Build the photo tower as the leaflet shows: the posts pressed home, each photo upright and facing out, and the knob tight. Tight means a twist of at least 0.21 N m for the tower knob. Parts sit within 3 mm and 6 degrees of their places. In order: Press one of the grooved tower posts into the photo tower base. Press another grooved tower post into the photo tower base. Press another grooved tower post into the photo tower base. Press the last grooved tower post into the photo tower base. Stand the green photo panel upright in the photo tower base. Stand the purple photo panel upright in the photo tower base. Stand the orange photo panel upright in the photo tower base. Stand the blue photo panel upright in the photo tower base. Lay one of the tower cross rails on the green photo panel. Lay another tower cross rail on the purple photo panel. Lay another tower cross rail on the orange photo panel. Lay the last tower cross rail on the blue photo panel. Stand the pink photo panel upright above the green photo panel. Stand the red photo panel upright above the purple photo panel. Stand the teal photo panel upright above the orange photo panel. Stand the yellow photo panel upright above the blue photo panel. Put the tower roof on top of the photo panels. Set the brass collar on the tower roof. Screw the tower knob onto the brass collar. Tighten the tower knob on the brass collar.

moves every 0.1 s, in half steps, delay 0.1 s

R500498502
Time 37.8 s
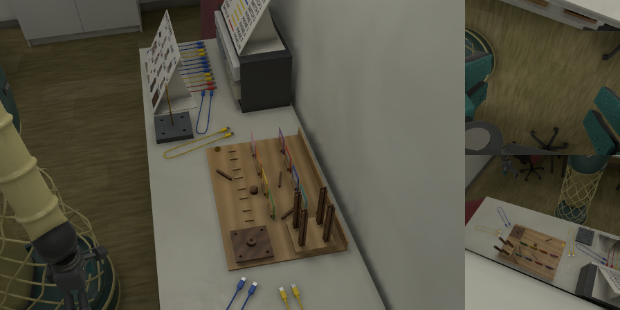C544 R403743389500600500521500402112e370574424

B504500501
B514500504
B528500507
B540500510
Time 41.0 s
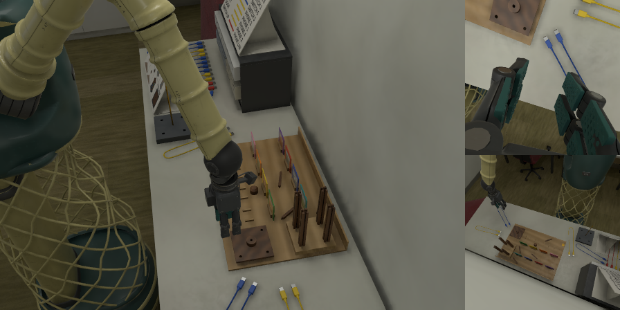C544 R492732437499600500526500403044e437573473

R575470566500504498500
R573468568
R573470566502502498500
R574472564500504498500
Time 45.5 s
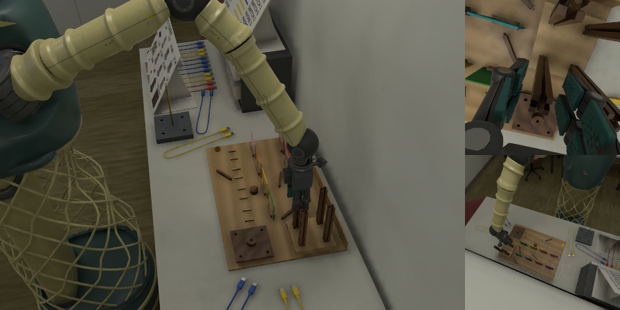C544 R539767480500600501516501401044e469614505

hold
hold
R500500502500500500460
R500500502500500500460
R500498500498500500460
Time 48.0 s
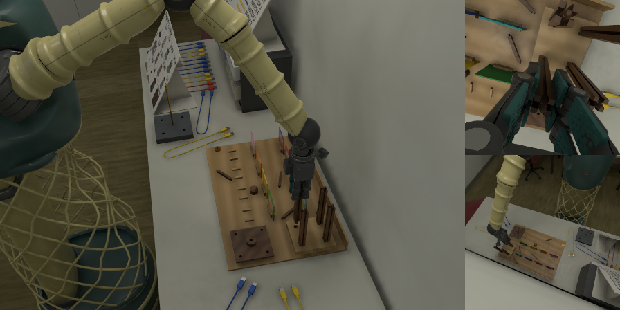C544 R539758480500600500516501401017e466608506

R500470502
R498444502
R493426503
R487426511
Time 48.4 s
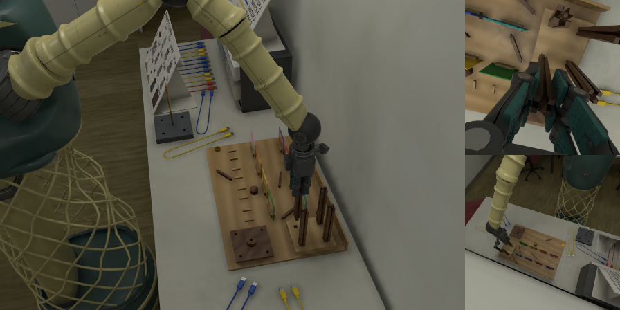C544 R539750480500600501516501401017e461601507

R480438526
R467450544
R453458561
R446464576e454454557
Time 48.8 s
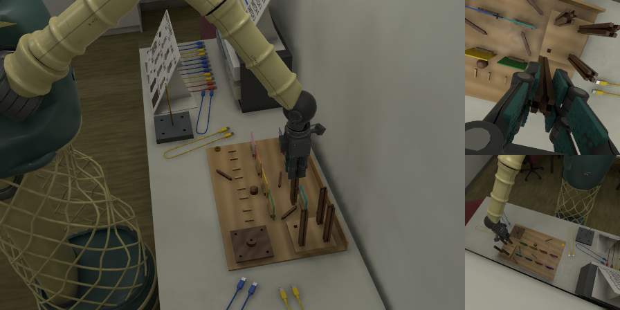C544 R533737487500600500516500401017e453590513

R442466585e452458565
R439470587500498502500e449460562
R437472586e446462557
R436472584e442462556
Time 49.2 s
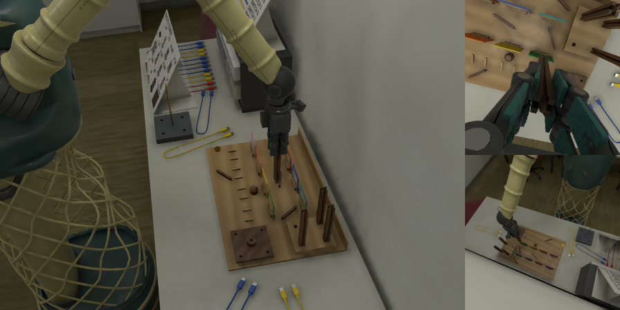C544 R520730506500600500517500401017e441581527

R434468583e440462556
R436468582e439464554
R439468580e437468549
R442470581e435472551
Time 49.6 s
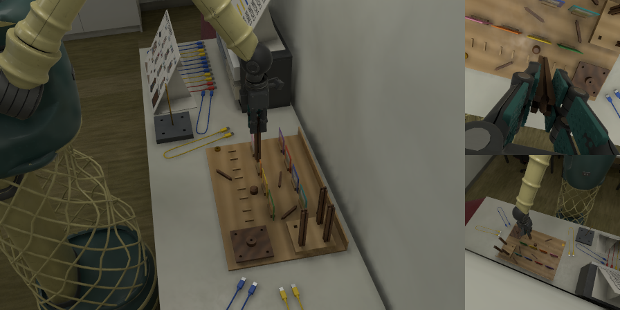C544 R506723523500600500517500401017e427573539

R444470584502498500500e439470535
R444470586e445464506
R444468584e450464495
R442468583e451464489
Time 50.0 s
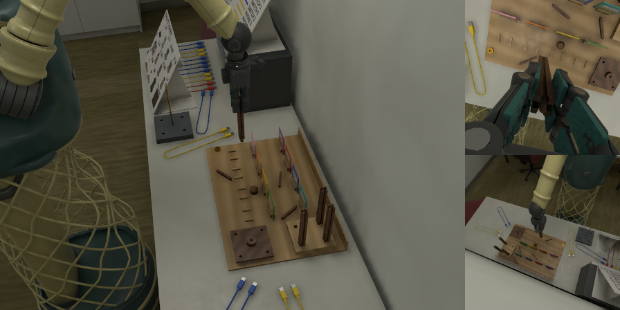C544 R493717541501600500518500402017e414566544

R439468587e454466485
R439470587500498502500e456470488
R442472583e463474483
R444474584e468478487
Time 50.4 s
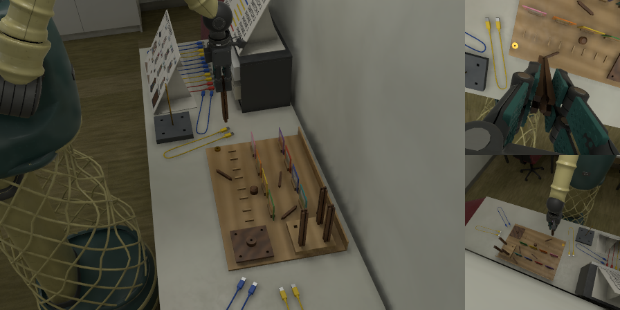C544 R480710560500600499519499402017e404559542

R445474588e472480487
R441472589e478482481
R439468589e482482473
R438468584e485484474
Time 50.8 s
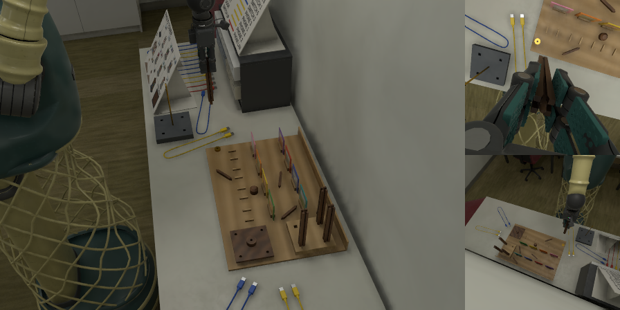C544 R467705578500600499519499402017e397555540

R440468583502498500500e488488483
R442470585e498492481
R443470588e511496478
R442472585e509498488
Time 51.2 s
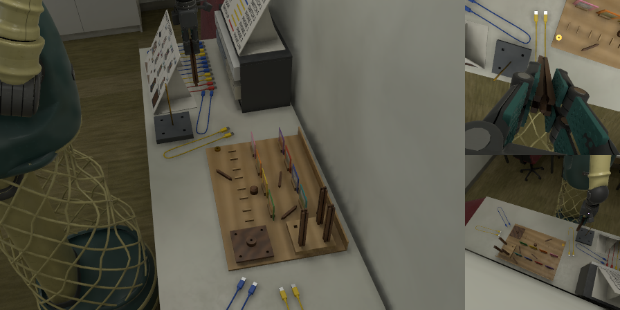C544 R453698597501600499520499402017e395553537

R442472583e512502494
R440482585e520508501
R442496585e526516514
R453520571e529522527
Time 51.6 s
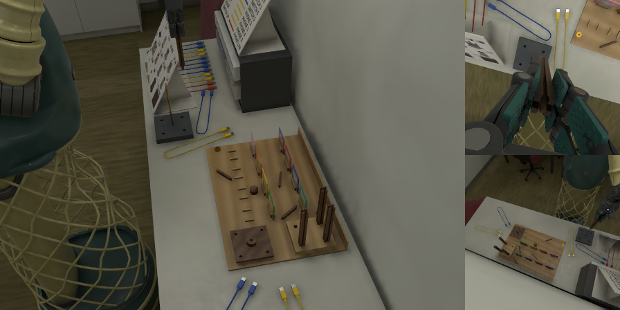C544 R440693615501600499520499402017e398555538

R466540552e536528529
R476558533502498500500e543534528
R488570518e535536537
R498584508e543542538
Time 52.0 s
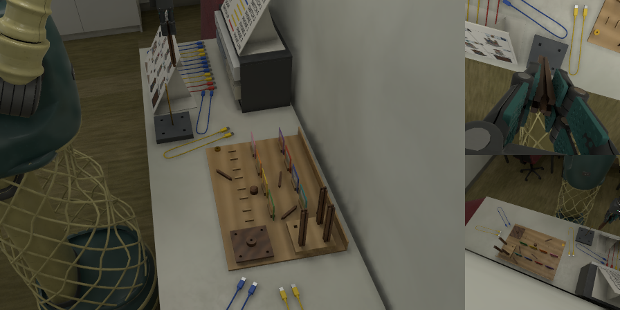C544 R433703625500600499520499402017e405562546

R502598502e557552538
R502606500500500500500e563560537
R500606498e561564537
R500600498e551562536
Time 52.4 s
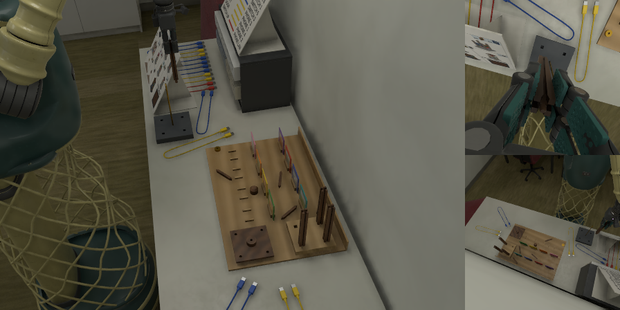C544 R433722626500600499520499402017e415571552

R500590498e543558536
R500566498e536546523
R500538498e520526513
R500516498e505510505
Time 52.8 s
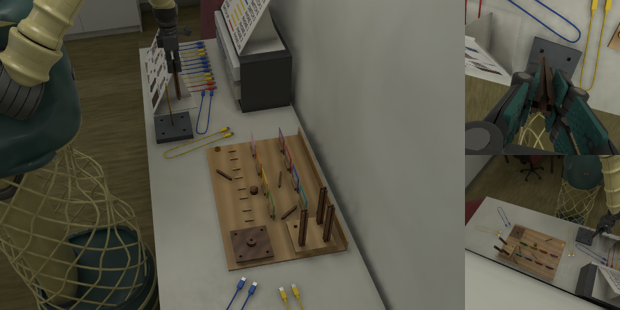C544 R433742626500600499520500402017e426585560

hold
hold
hold
hold
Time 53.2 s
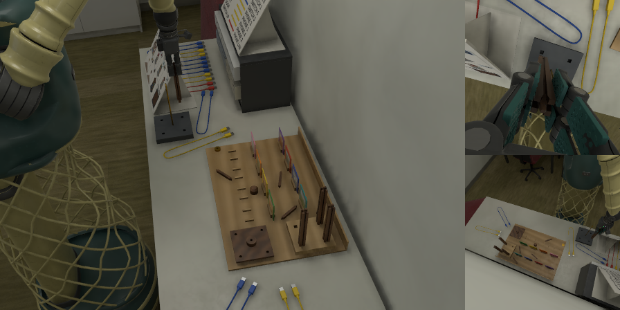C544 R433743625500600500520500402017e426585560

hold
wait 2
R500500500
hold
hold
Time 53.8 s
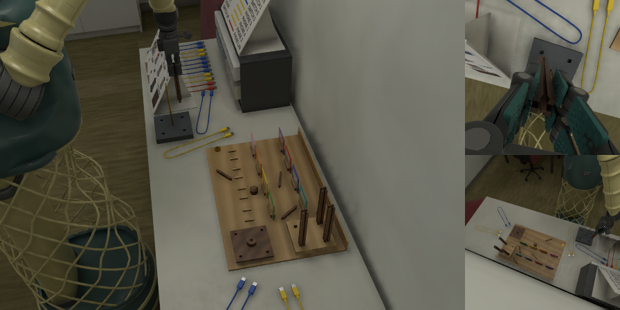C544 R433743625500600500520500402017e426585560

R498508500
R496518499
R496532499
R498544502e518532519
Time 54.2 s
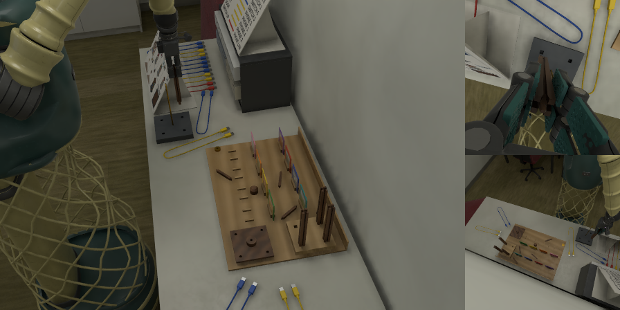C544 R433747625500600500520500402017e426587563

R500548502500502500500e530542513
R502546500e531540509
R500536498e523532505
R498524498e516520502
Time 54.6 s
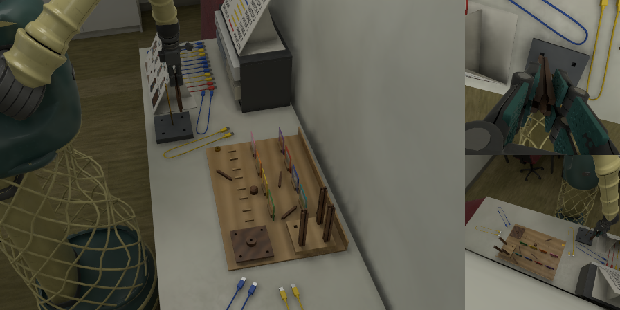C544 R433757625500600499519499402017e433596565

hold
R498502500
hold
hold
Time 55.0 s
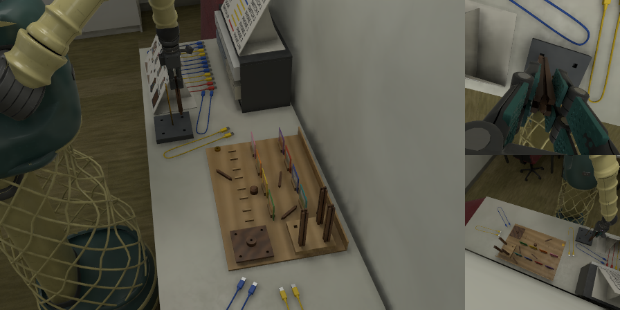C544 R433759625500600500519500402017e433597565

R500508502e511510498
R501516504e516520500
R499518504e516520502
R500516502500498500500e515518499
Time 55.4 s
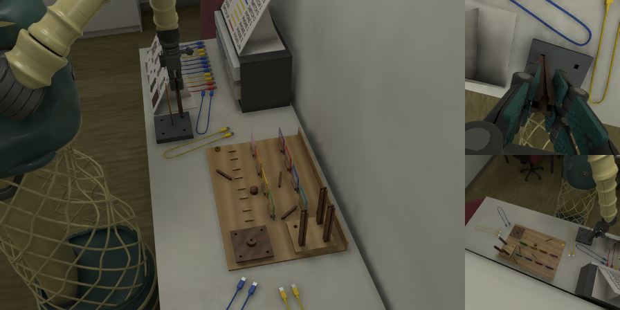C544 R433761626500600499519499402017e436600565

R498514500e513516497
R498512500e513514497
hold
hold
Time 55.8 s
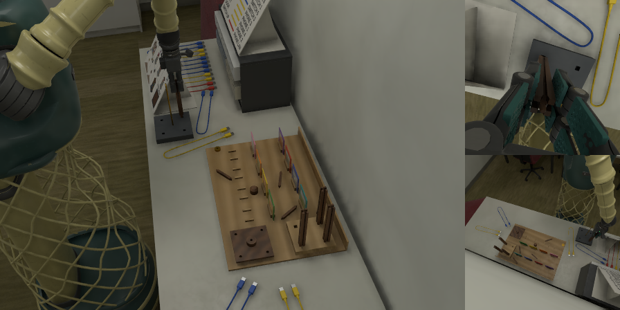C544 R433763626500600500520500402017e438602564

hold
R500502500
R500494500
R500490498
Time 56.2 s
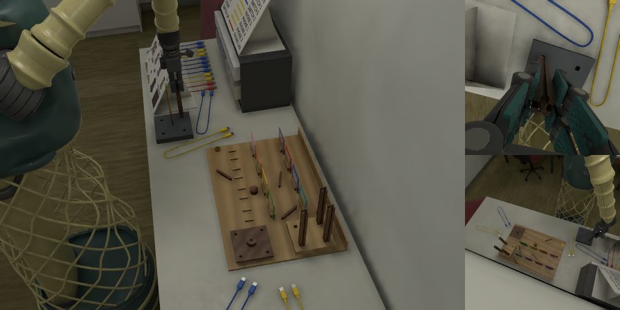C544 R433762626500600500520500402017e439602564

R502490498
R500500498
R500510498
R500514498e510514500
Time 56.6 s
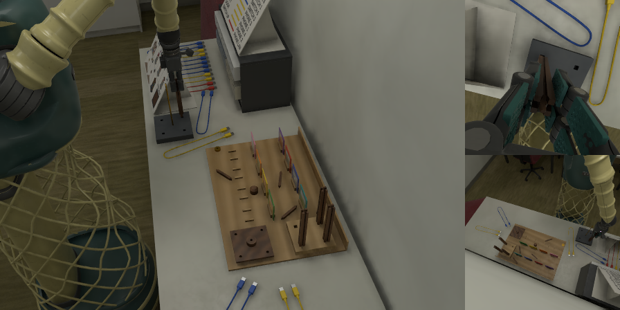C544 R433762625500600500520500402017e439602564

R500512500e515516495
hold
hold
R500510500
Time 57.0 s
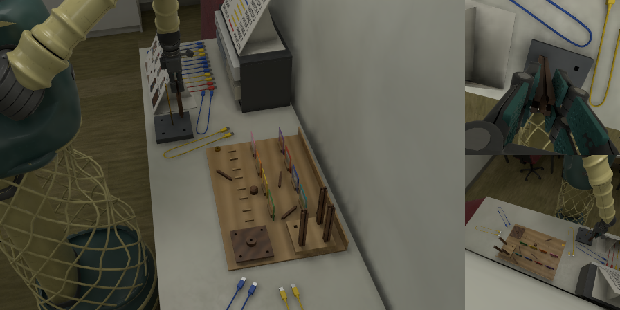C544 R433763625500600500520500402017e440603563

hold
hold
R498502498
R498496498
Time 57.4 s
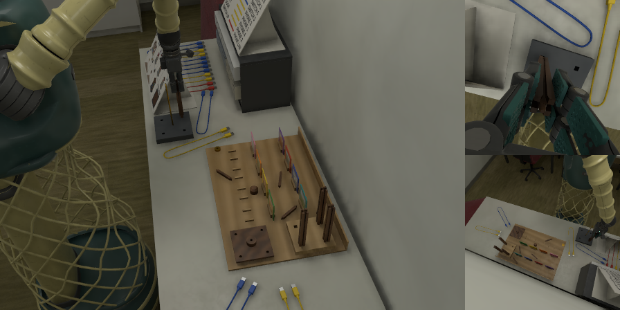C544 R433763625500600500520500402017e440603562

R500492500
R500492502
R500500502
R502510502
